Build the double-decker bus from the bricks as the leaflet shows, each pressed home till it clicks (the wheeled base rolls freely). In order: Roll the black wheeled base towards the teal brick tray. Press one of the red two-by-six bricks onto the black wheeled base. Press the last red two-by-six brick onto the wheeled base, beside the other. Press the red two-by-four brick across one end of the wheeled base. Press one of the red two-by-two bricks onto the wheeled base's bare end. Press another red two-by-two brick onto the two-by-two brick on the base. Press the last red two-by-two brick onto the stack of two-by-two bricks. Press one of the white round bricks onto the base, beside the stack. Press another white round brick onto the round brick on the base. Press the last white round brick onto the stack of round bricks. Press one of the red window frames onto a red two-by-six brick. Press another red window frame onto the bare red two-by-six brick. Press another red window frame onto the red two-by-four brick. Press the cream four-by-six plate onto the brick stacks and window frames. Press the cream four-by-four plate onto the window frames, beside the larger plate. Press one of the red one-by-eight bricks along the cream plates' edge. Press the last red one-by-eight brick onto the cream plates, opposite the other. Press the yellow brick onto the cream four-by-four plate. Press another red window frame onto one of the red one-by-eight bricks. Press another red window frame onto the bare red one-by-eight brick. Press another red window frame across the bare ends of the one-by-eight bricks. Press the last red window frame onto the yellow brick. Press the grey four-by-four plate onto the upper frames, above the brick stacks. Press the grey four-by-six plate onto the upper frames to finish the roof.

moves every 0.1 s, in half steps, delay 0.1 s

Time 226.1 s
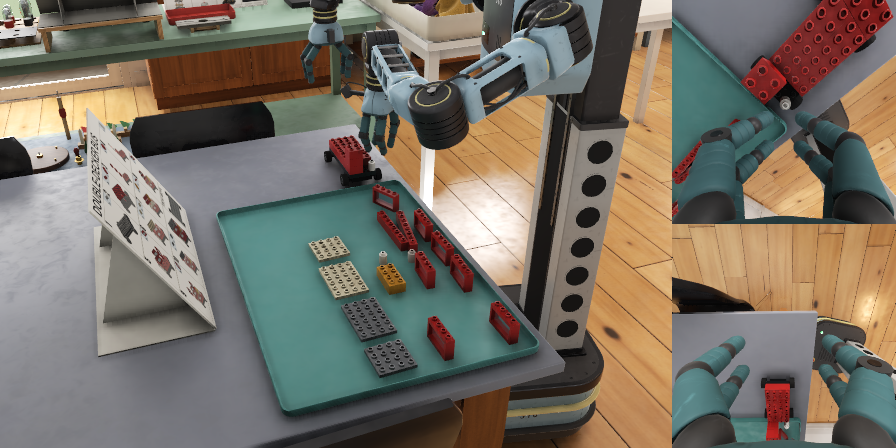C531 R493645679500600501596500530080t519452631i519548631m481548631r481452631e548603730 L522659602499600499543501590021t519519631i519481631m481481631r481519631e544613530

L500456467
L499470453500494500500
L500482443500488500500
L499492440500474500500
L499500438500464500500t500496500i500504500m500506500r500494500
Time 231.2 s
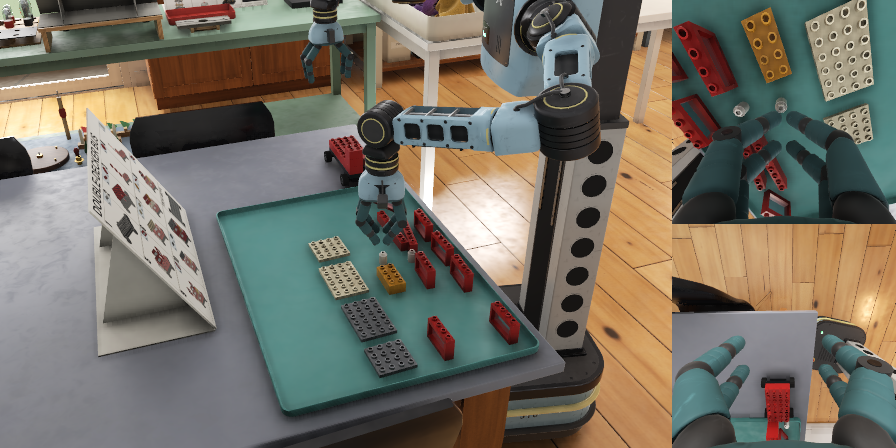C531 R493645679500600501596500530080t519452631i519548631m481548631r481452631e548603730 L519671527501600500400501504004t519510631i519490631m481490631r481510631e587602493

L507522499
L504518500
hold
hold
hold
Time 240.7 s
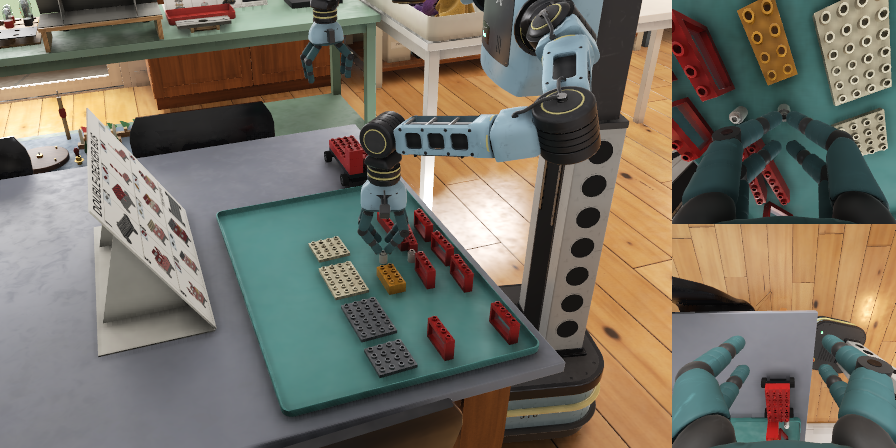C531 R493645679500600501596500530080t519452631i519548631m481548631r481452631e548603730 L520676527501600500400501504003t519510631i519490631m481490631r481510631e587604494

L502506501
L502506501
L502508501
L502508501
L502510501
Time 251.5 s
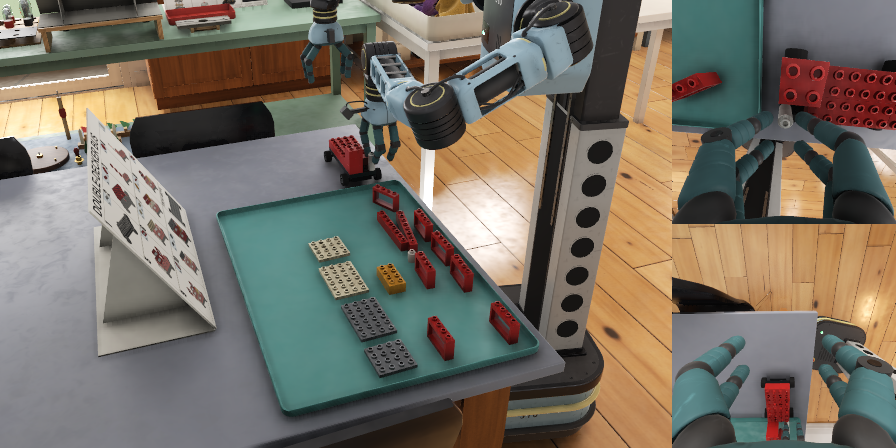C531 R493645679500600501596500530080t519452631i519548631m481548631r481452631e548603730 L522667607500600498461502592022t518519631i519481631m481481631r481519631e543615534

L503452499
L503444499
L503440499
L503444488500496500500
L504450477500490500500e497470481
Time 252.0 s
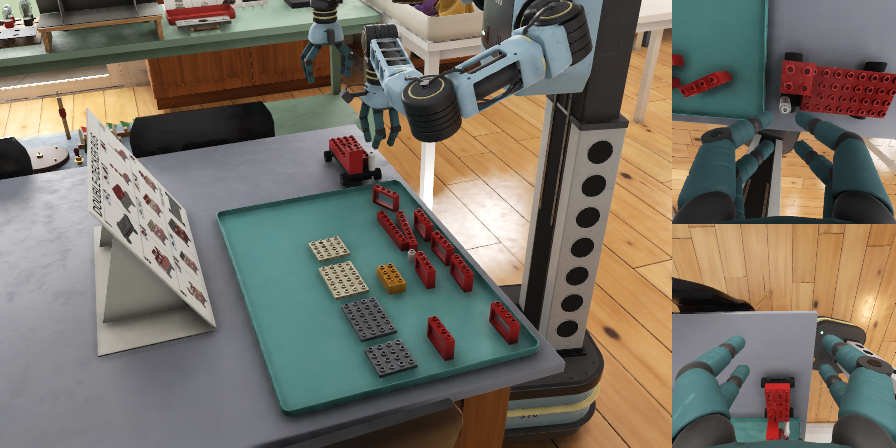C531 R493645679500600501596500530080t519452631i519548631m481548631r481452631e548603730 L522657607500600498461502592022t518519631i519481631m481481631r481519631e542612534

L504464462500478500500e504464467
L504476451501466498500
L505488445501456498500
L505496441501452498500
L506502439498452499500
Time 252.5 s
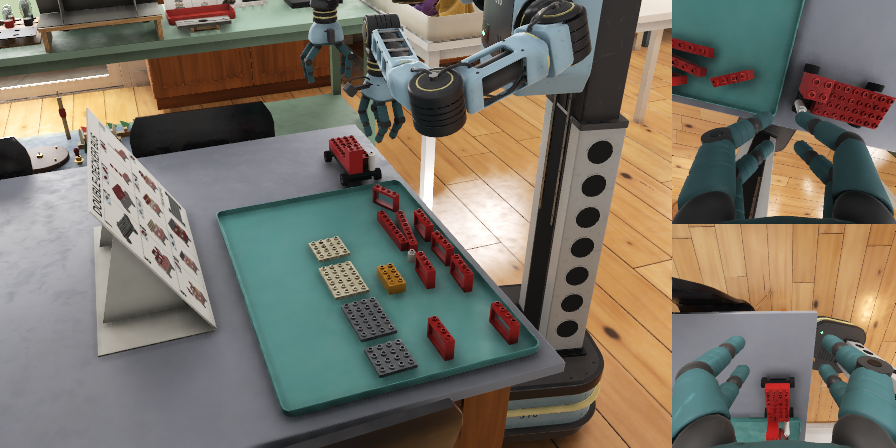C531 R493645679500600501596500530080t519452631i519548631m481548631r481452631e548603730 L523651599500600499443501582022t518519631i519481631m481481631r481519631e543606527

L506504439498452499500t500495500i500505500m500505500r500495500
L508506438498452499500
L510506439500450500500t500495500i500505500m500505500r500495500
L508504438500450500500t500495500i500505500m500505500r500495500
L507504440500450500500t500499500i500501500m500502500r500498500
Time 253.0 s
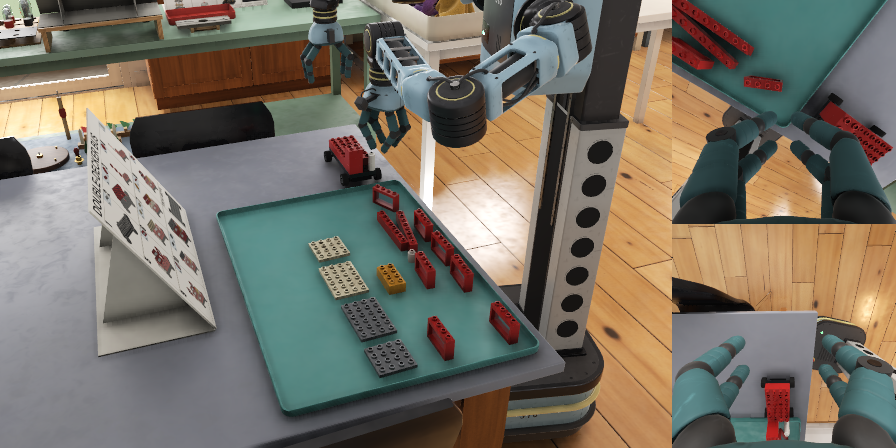C531 R493645679500600501596500530080t519452631i519548631m481548631r481452631e548603730 L524652587501600499419501559012t518514631i519486631m481485631r481515631e550606517

L507504440500452500500t500493497i500511496m500511496r500489496
L506506439500452500500t500498500i500502500m500503500r500497500
L506506439500452500500t500493497i500510496m500510496r500490496
L506508439498452499500t500488495i500517491m500517491r500483491
L507508442498452499500t500501501i500498501m500497501r500503501
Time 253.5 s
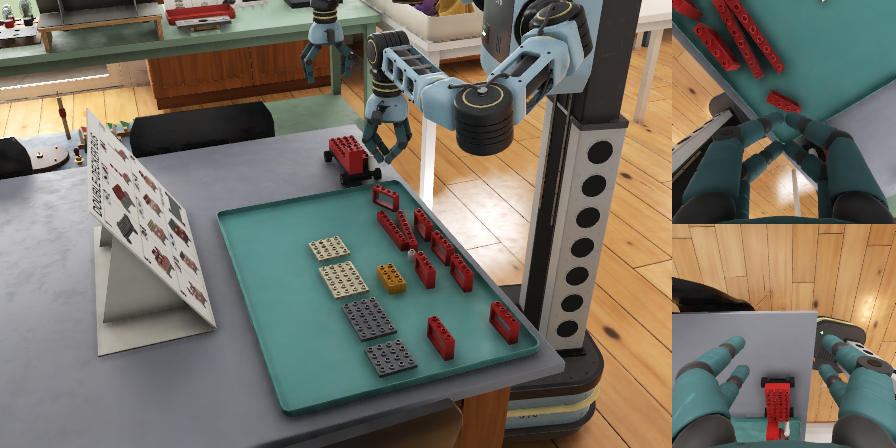C531 R493645679500600501596500530080t519452631i519548631m481548631r481452631e548603730 L525653575501600500404501528000t518508629i519493629m481493629r481507629e559606508

L507508442500450500500
L505508441500450500500i500495503
L506506439500450500500
L506506439500452500500m500499501r500501501
L507506440500452500500
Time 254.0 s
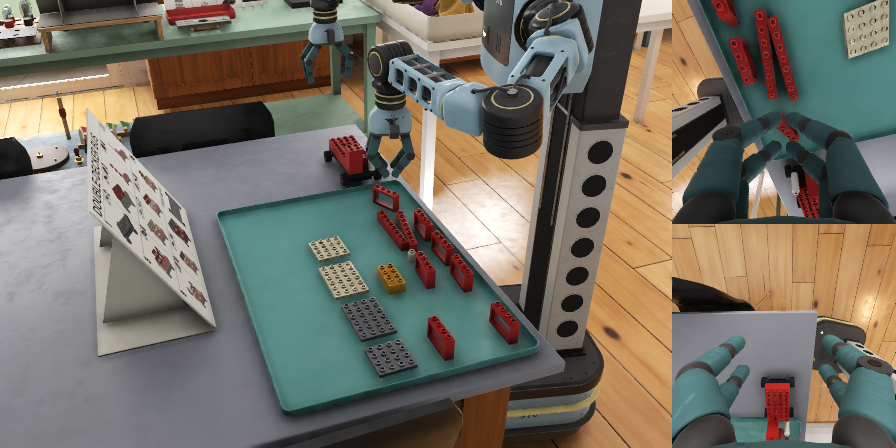C531 R493645679500600501596500530080t519452631i519548631m481548631r481452631e548603730 L525655563501600500400501494003t518510631i519490631m481490631r481510631e569604501

L506504439500452500500
L507504440498452499500
L507506440498452499500
L507506442498452499500
L507504442500450500500
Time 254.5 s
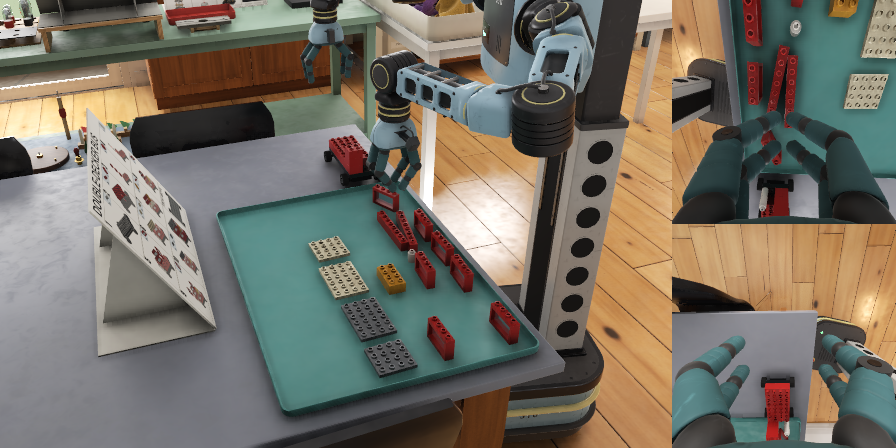C531 R493645679500600501596500530080t519452631i519548631m481548631r481452631e548603730 L526656551501600501408502461004t518510631i519490631m481489631r481511631e578601496

L508504442500450500500
L507504440500450500500
L505504441500452500500
L505504441500452500500
L504506443500452500500
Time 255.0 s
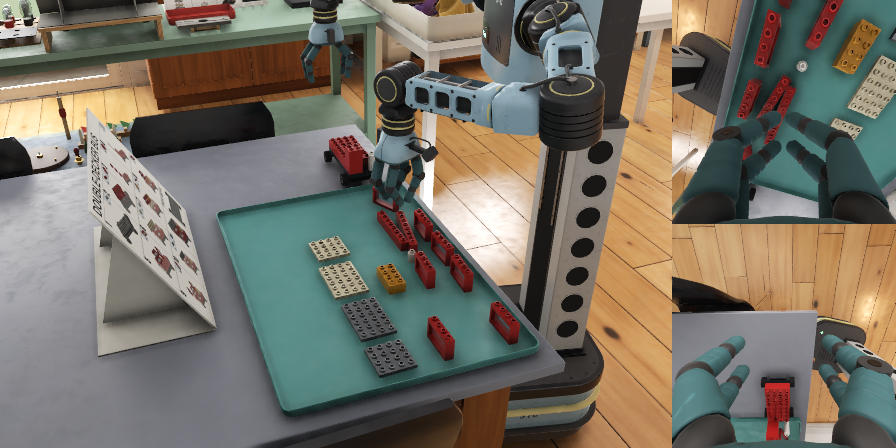C531 R493645679500600501596500530080t519452631i519548631m481548631r481452631e548603730 L527657539501600502427502432004t518510631i519490631m481489631r481511631e587598493

L506510443498452499500
L508512444497452501500
L508520449497452501500
L507528455499456502500
L504534467500470500500
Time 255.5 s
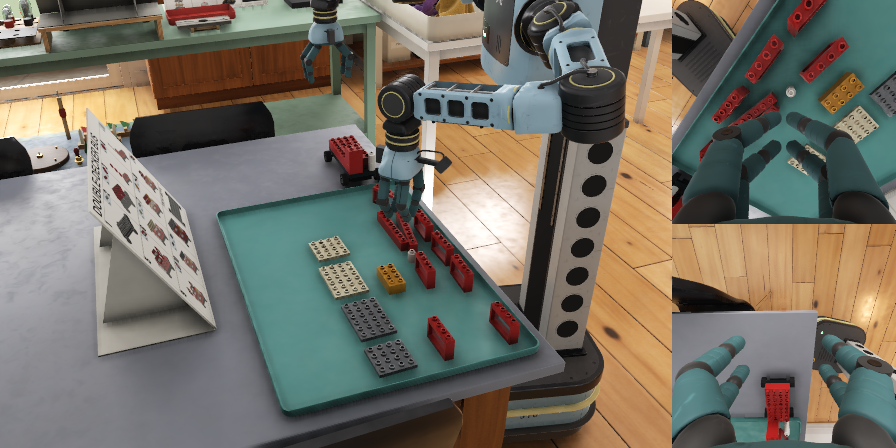C531 R493645679500600501596500530080t519452631i519548631m481548631r481452631e548603730 L527660528500600501454501411004t518510631i519490631m481489631r481511631e594594491

L503536479500484500500
L502530490
L501522498
L502512501
hold
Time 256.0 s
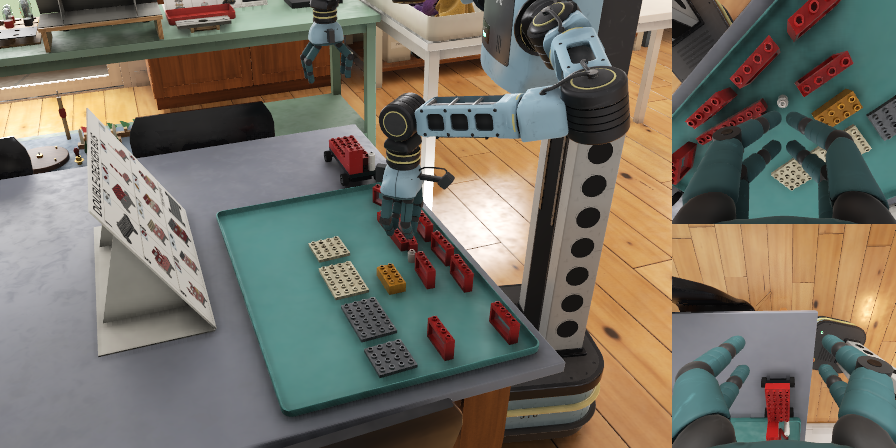C531 R493645679500600501596500530080t519452631i519548631m481548631r481452631e548603730 L527666524500600501463502407004t518510631i519490631m481489631r481511631e596595491

hold
L502500501
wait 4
L501498503
hold
hold
hold
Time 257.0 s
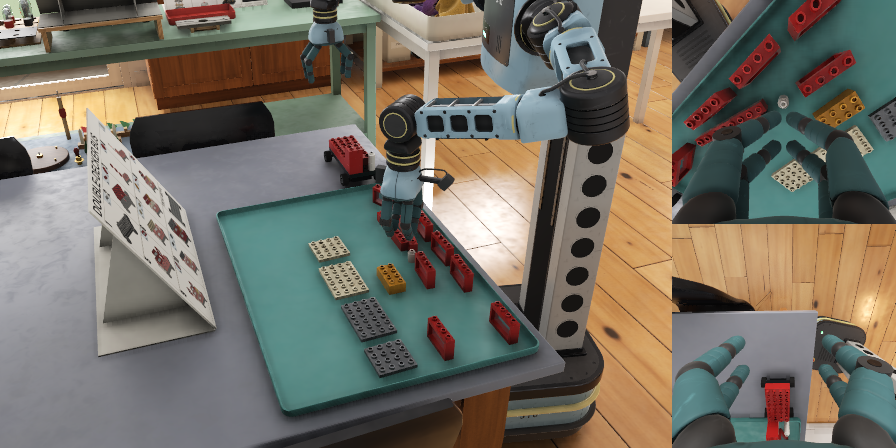C531 R493645679500600501596500530080t519452631i519548631m481548631r481452631e548603730 L527667525500600501463501407004t518510631i519490631m481489631r481511631e595595491

hold
L505512502
L508524501
L508530501500498500500
L506526501
hold
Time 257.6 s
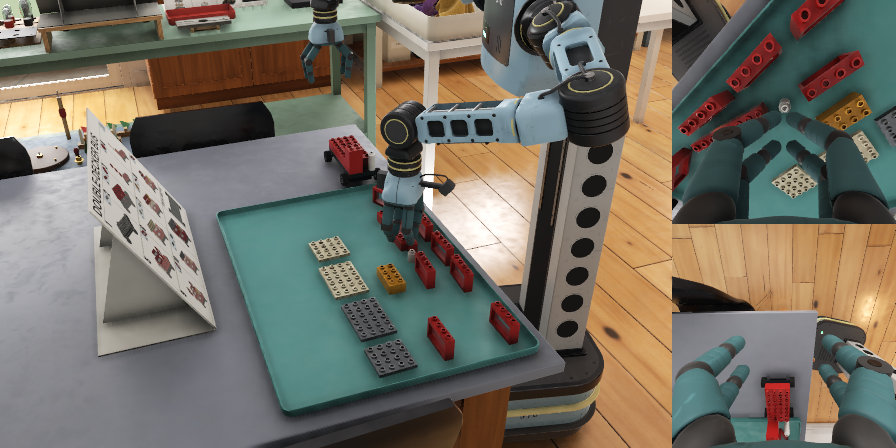C531 R493645679500600501596500530080t519452631i519548631m481548631r481452631e548603730 L528670525500600501463501407004t518510631i519490631m481489631r481511631e595595491

hold
L503502499
hold
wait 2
L500506500497500501500
L498514499
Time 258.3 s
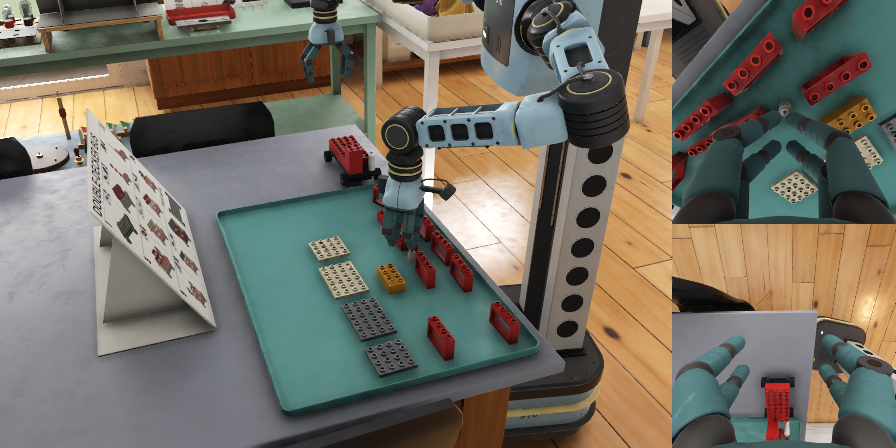C531 R493645679500600501596500530080t519452631i519548631m481548631r481452631e548603730 L528672525500600501463501407004t518510631i519490631m481489631r481511631e595596491

hold
hold
L502502501
L502500501
hold
hold
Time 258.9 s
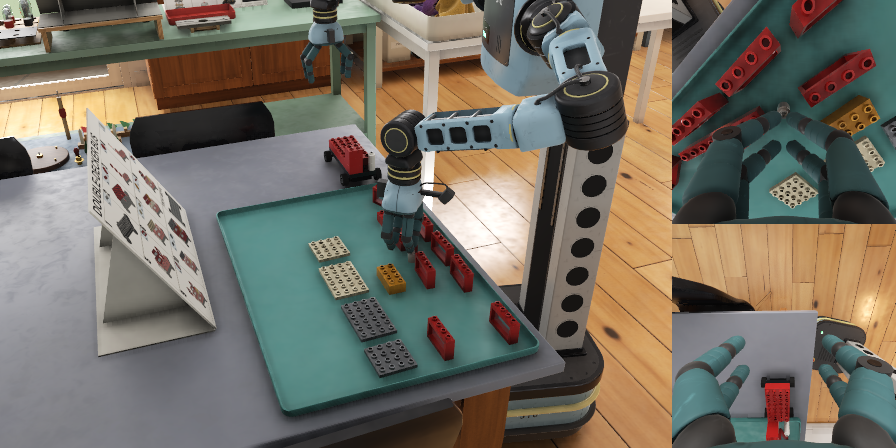C531 R493645679500600501596500530080t519452631i519548631m481548631r481452631e548603730 L528674524500600500463500407004t518510631i519490631m481489631r481511631e594597492

hold
L502500501
L502504501
L502506501
L502508501
L502508501
L502508501
L502506501
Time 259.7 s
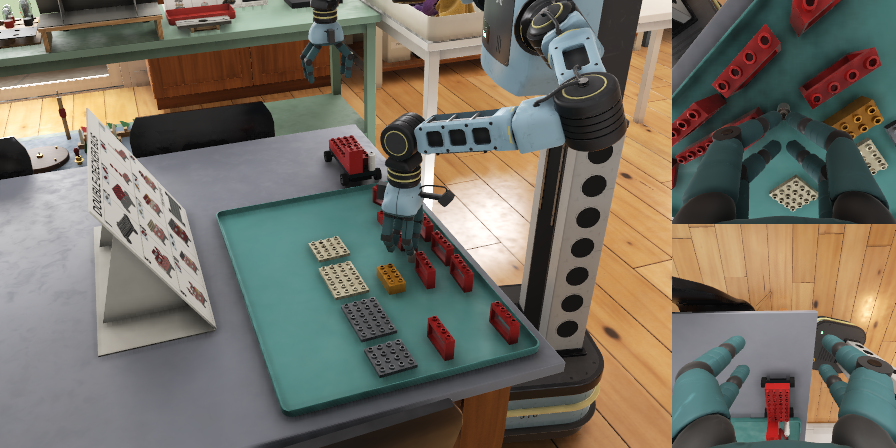C531 R493645679500600501596500530080t519452631i519548631m481548631r481452631e548603730 L528675524500600500463500407004t518510631i519490631m481489631r481511631e594597492

L500506500
L500508500
L502508501
L503510499
L503510499
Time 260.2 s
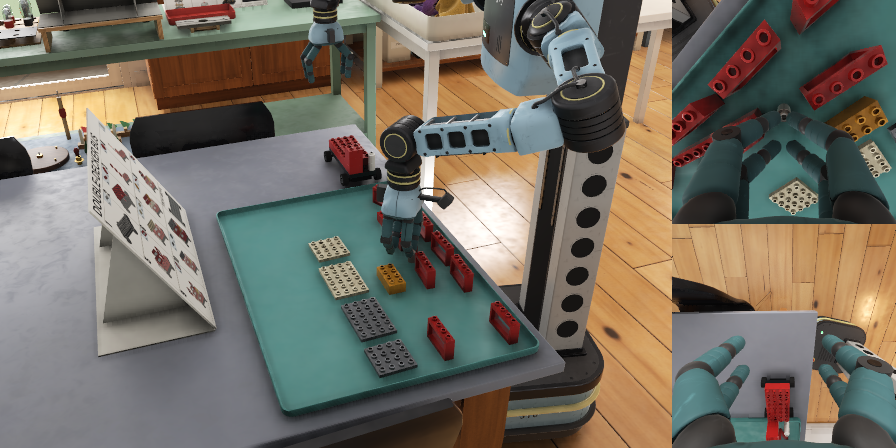C531 R493645679500600501596500530080t519452631i519548631m481548631r481452631e548603730 L528677525500600500463500407004t518510631i519489631m481489631r481511631e594598492

L503510499
L503512499
L503510499
L500508500
Lt501499500
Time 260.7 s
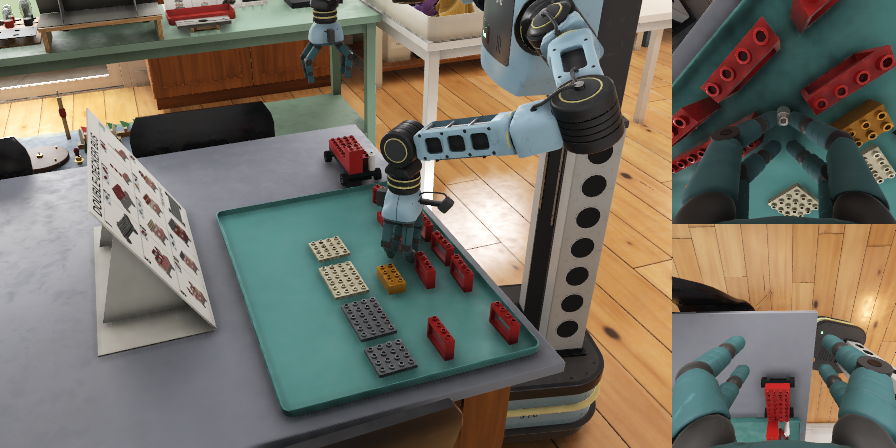C531 R493645679500600501596500530080t519452631i519548631m481548631r481452631e548603730 L528679524500600500464500407007t518511631i519488632m481489631r481511631e593598492

Li500503499
L502500501
hold
hold
Lt499502499i500499499m500497500r500503500
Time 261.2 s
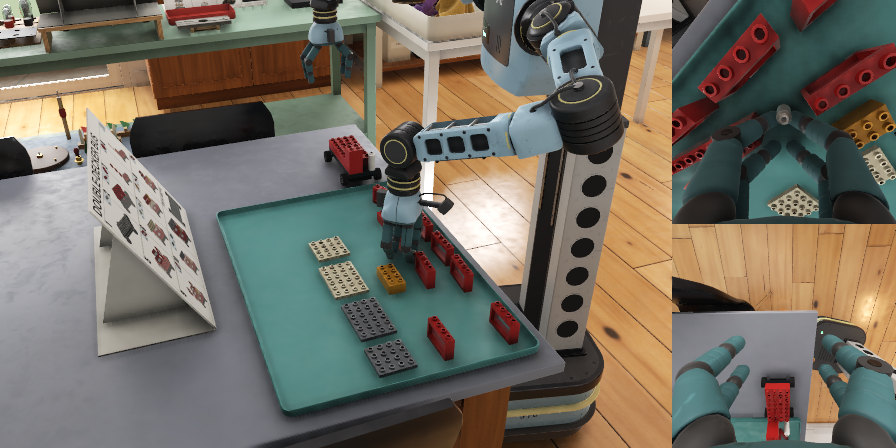C531 R493645679500600501596500530080t519452631i519548631m481548631r481452631e548603730 L528679524500600500463500407006t519511632i519489631m481489631r481511631e593599492

Lt499506499i500495499m500494500r500506500
Lt499507499i500494499m500495500r500505500
Lt500504500i500496500
hold
Lt500499501
hold
Lt500499500
hold
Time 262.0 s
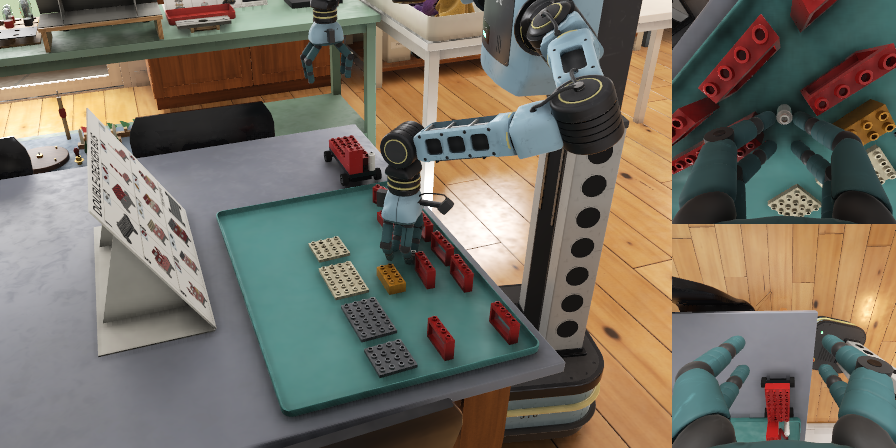C531 R493645679500600501596500530080t519452631i519548631m481548631r481452631e548603730 L528679524500600500463500407016t518516631i519484631m481484631r481516631e593599492

hold
L502488501
L503474499
L503462499
L503454499
L507452499
L509452500
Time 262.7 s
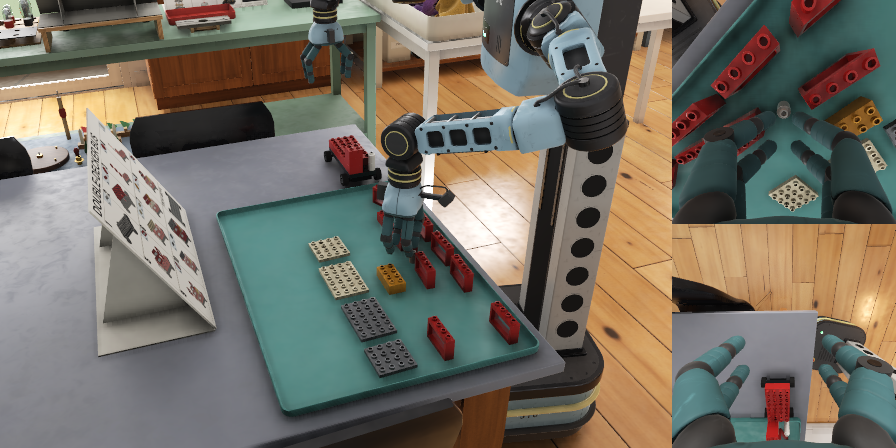C531 R493645679500600501596500530080t519452631i519548631m481548631r481452631e548603730 L528674524500600500464500407016t518516631i519484631m481484631r481516631e595597492

L510466498
hold
L503492499
Lt500495500i500504500m500505500r500495500
hold
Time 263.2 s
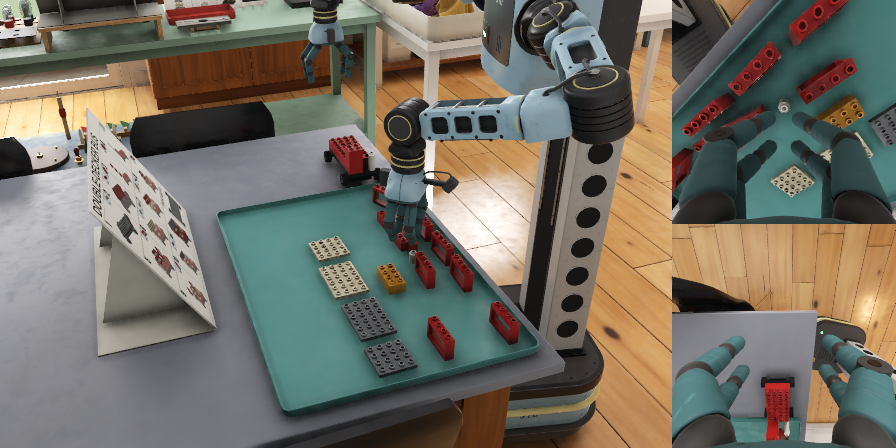C531 R493645679500600501596500530080t519452631i519548631m481548631r481452631e548603730 L529668524500600500463500407016t518516631i519484631m481484631r481516631e597594491

Li500504500m500505500r500495500
Lt500498499i500503499m500504498r500496498
Lt500493497i500511496m500512495r500488495
Lt500498499i500503499m500504498r500496498
Lt500495498i500508497m500509497r500491497
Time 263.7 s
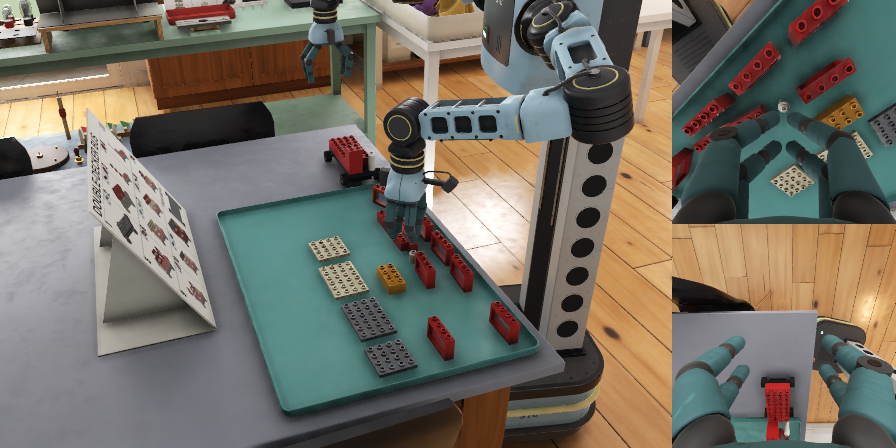C531 R493645679500600501596500530080t519452631i519548631m481548631r481452631e548603730 L529668524500600500463500407004t518510630i519490630m481492630r481508630e597594491

Lt500493497i500512495m500513494r500487494
Li500511495
Lt500504502i500496502m500496502r500504502
hold
L502504501500502500500
L501510503
L501516503
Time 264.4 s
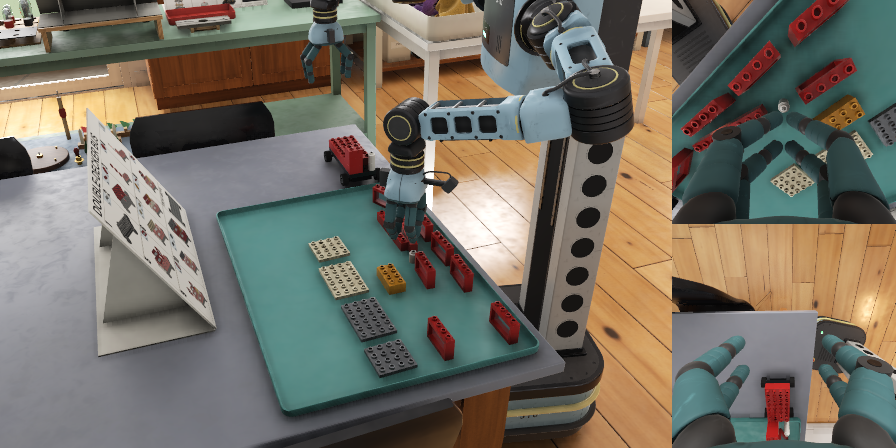C531 R493645679500600501596500530080t519452631i519548631m481548631r481452631e548603730 L529668524500600500463500407003t518510631i519491630m481491631r481509631e597594491

L499516502502502501500i500499501m500499500r500501500
L499512502
hold
L502502501500502500500
L502500501
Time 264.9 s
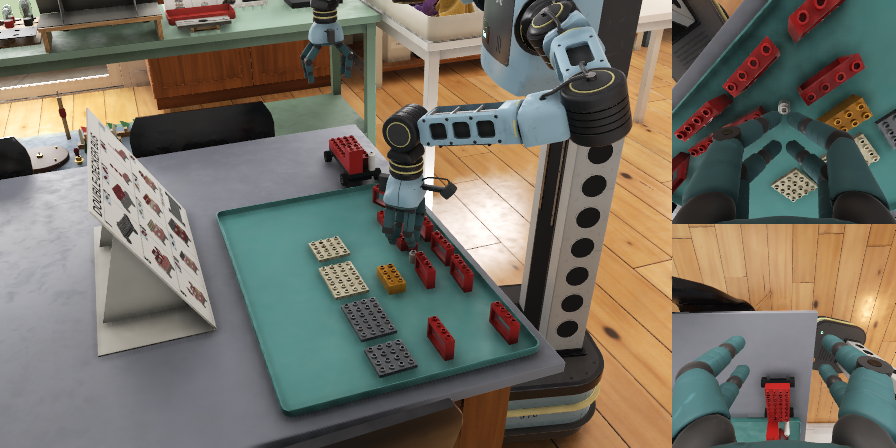C531 R493645679500600501596500530080t519452631i519548631m481548631r481452631e548603730 L529671524500600501462501407004t518510631i519490631m481490631r481510631e596595491

hold
hold
L502508501
L500516500
L500516500
L500510500500498500500
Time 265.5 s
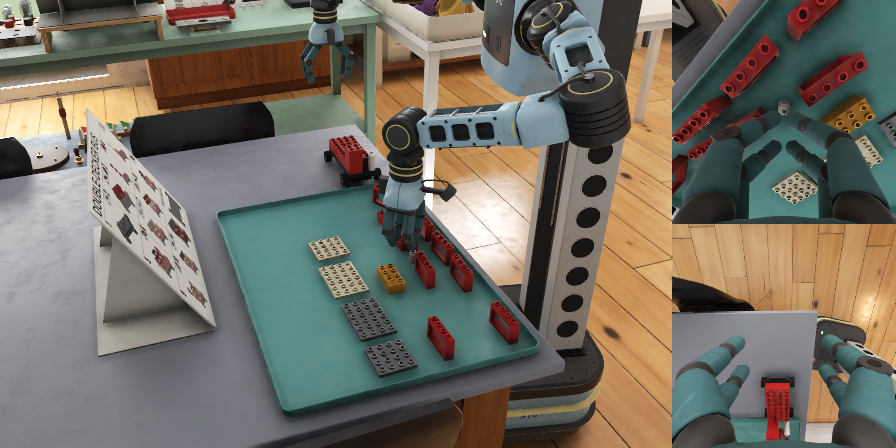C531 R493645679500600501596500530080t519452631i519548631m481548631r481452631e548603730 L529673524500600501461501408004t518510631i519490631m481490631r481510631e596596491

hold
hold
hold
L504504502
L504508500
L504508500
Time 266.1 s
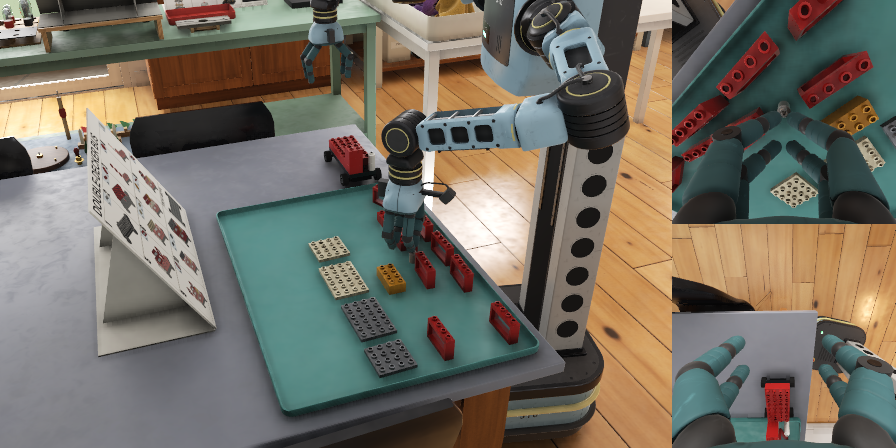C531 R493645679500600501596500530080t519452631i519548631m481548631r481452631e548603730 L529674524500600501462501407004t518510631i519490631m481490631r481510631e595596491

hold
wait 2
L502500501
L502502501
L502504501
L502506501
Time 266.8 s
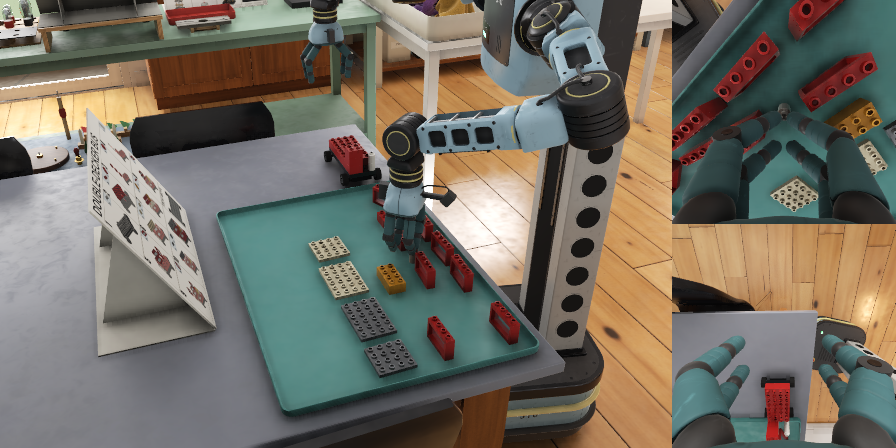C531 R493645679500600501596500530080t519452631i519548631m481548631r481452631e548603730 L529675524500600501462501407004t518510631i519490631m481490631r481510631e595597492

L502506501
L502508501
L502508501
hold
hold
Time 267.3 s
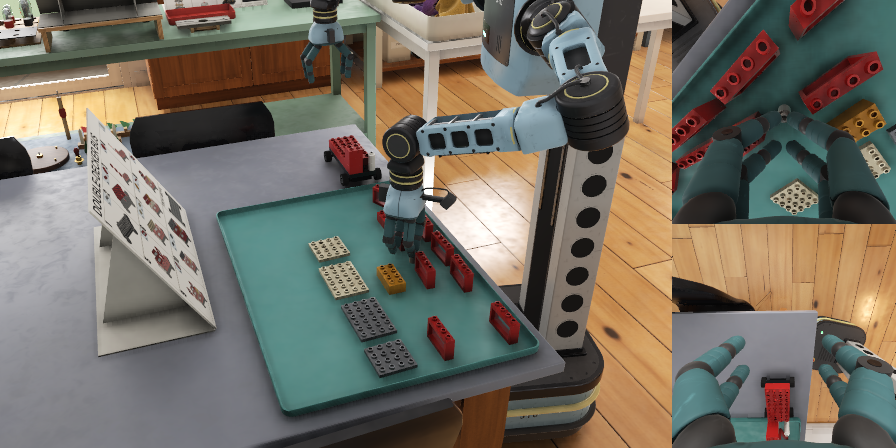C531 R493645679500600501596500530080t519452631i519548631m481548631r481452631e548603730 L529676524500600501462501407005t518511631i519490631m481490631r481510631e595597492

hold
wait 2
L502504501
hold
L502506501
L500508500
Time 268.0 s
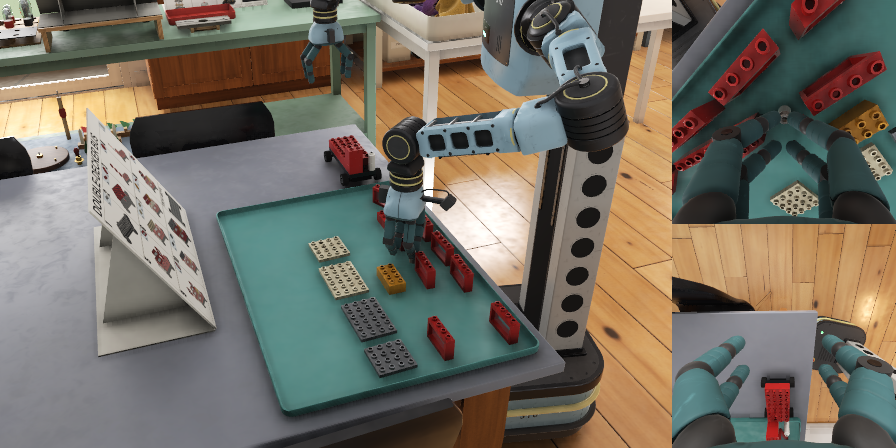C531 R493645679500600501596500530080t519452631i519548631m481548631r481452631e548603730 L529677524500600501462501407005t518511631i519489631m481490631r481510631e595597492

L500508500
L502508501
L502506501
L502506501
Li500502499
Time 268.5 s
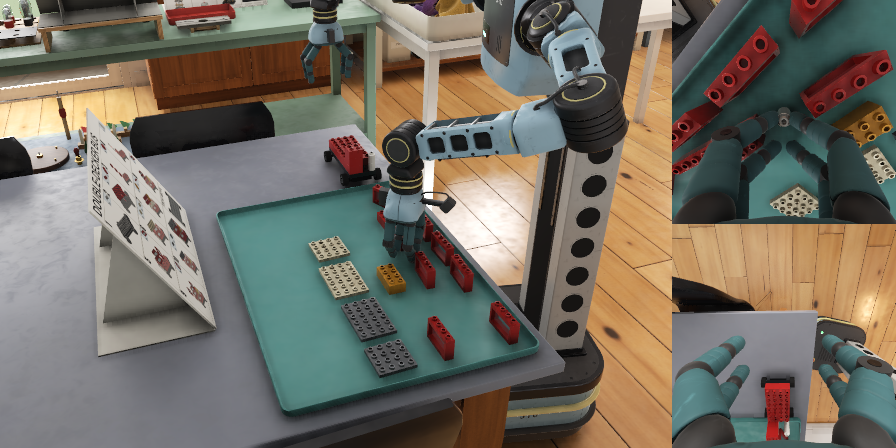C531 R493645679500600501596500530080t519452631i519548631m481548631r481452631e548603730 L529678524500600501462501407007t518512631i519488632m481490631r481510631e594598492

hold
hold
hold
hold
Lt500499500
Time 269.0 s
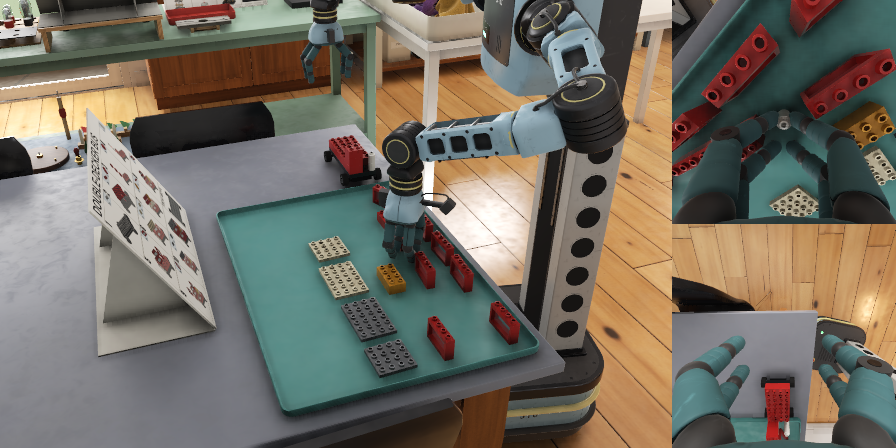C531 R493645679500600501596500530080t519452631i519548631m481548631r481452631e548603730 L529679524500600501462501407006t518511631i519488631m481490631r481510631e594598492

Lt501498500i500502500
hold
hold
Li500502499
hold
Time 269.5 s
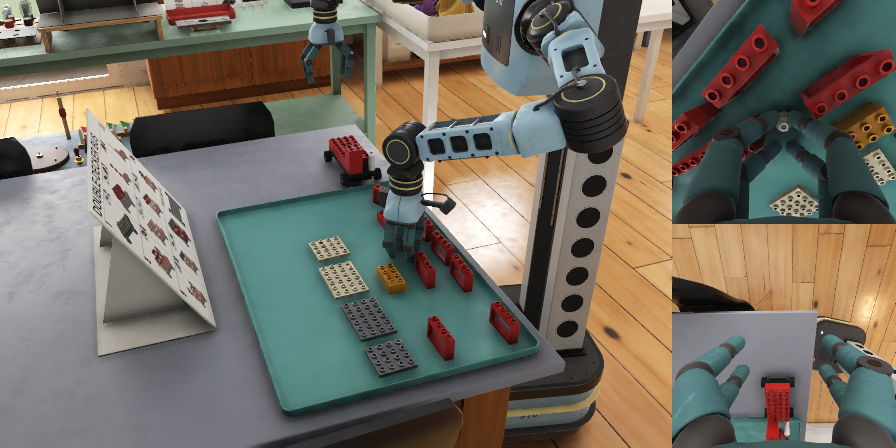C531 R493645679500600501596500530080t519452631i519548631m481548631r481452631e548603730 L529679524500600501462501407004t519510631i519489632m481490631r481510631e594598492

Lt499500500
Li500499500
hold
Lt500501500
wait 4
L503496499
L503490499
L504482500
L504470500
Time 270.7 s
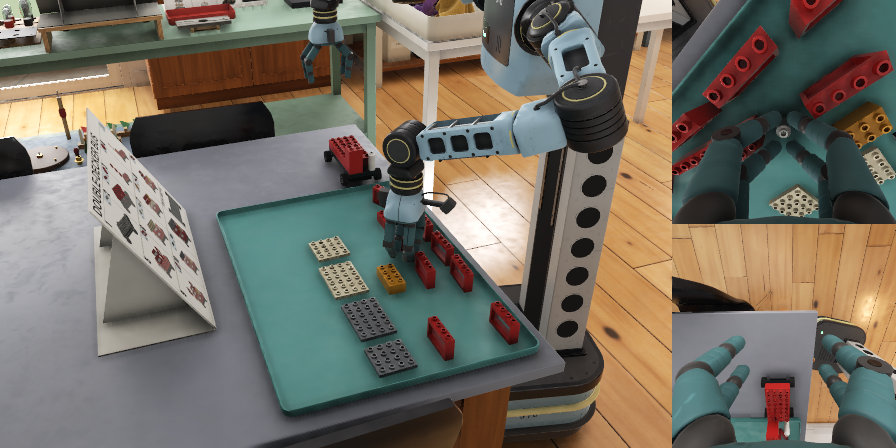C531 R493645679500600501596500530080t519452631i519548631m481548631r481452631e548603730 L529678524500600501462501407005t518511631i519490631m481490631r481510631e595598492

L502462501
L502456501
L500458500498502499500t500501500i500499500m500499500r500501500
L497470503498508499500
L490482507500516500500
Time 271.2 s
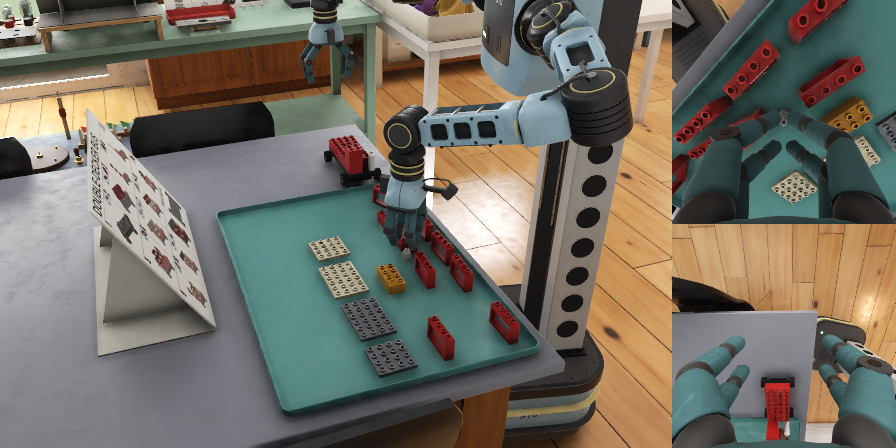C531 R493645679500600501596500530080t519452631i519548631m481548631r481452631e548603730 L529671524500600501462501408005t518511631i519489631m481490631r481510631e596595491

L489492510500524500500m500499500r500501500
L488496512500526500500
L491496511500524500500
L491498509500518500500
hold
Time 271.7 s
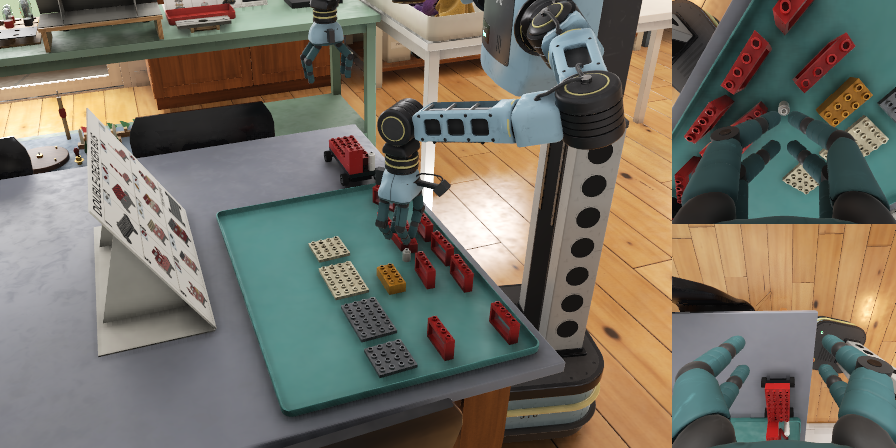C531 R493645679500600501596500530080t519452631i519548631m481548631r481452631e548603730 L527669526501600500448501414006t518511631i519489631m481489631r481512631e594596492

hold
hold
L502498501
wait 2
L502504501
L502510501
L502516501
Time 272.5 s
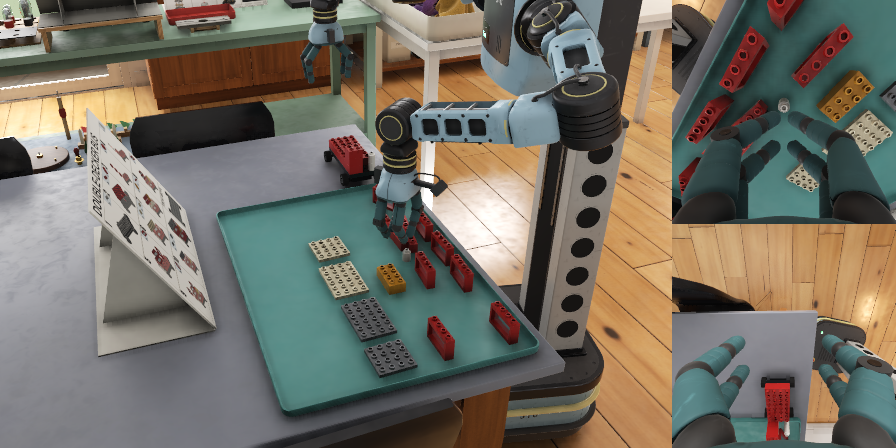C531 R493645679500600501596500529080t519452631i519548631m481548631r481452631e548603730 L526669526501600500446501416006t518511631i519489631m481488631r481512631e593597492

L502516501e493498501
L502512501
L502506501
hold
hold
